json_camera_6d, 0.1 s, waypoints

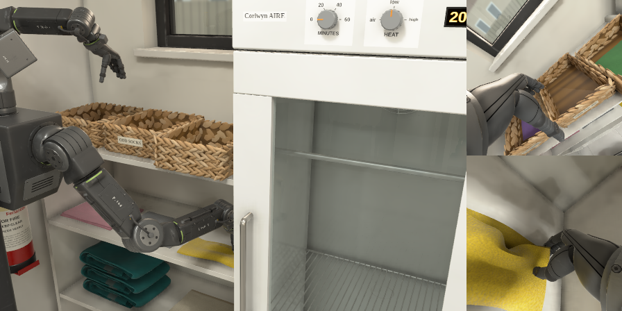R 22 329 1532, -3 96 28, 66 -19 72, 27, tips 12 20 105, 18 59 105, 3 59 105, -11 59 102, -24 61 92. L -395 -255 1441, 0 95 32, -48 28 -83, 81, tips 13 10 103, 18 -89 104, 3 -90 105, -11 -90 102, -24 -88 86. Camera 1685, -1 -95 -32
{"right": {"position": [0.022, 0.329, 1.532], "rotation": [-0.748, -0.205, 0.631, 0.663, -0.188, 0.725], "gripper": 0.027, "thumb": [0.012, 0.020, 0.105], "index": [0.018, 0.059, 0.105], "middle": [0.003, 0.059, 0.105], "ring": [-0.011, 0.059, 0.102], "little": [-0.024, 0.061, 0.092]}, "left": {"position": [-0.395, -0.255, 1.441], "rotation": [0.878, 0.149, -0.455, -0.479, 0.278, -0.832], "gripper": 0.081, "thumb": [0.013, 0.010, 0.103], "index": [0.018, -0.089, 0.104], "middle": [0.003, -0.090, 0.105], "ring": [-0.011, -0.090, 0.102], "little": [-0.024, -0.088, 0.086]}}

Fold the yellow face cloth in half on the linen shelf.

{"right": {"position": [0.016, 0.311, 1.526], "rotation": [-0.748, -0.205, 0.631, 0.663, -0.188, 0.725], "gripper": 0.039, "thumb": [0.012, 0.012, 0.105], "index": [0.018, 0.065, 0.105], "middle": [0.003, 0.066, 0.105], "ring": [-0.011, 0.067, 0.102], "little": [-0.023, 0.068, 0.092]}, "left": {"position": [-0.395, -0.255, 1.440], "rotation": [0.878, 0.149, -0.456, -0.479, 0.279, -0.832], "gripper": 0.081, "thumb": [0.013, 0.010, 0.103], "index": [0.018, -0.089, 0.104], "middle": [0.003, -0.090, 0.105], "ring": [-0.011, -0.090, 0.102], "little": [-0.024, -0.088, 0.086]}}
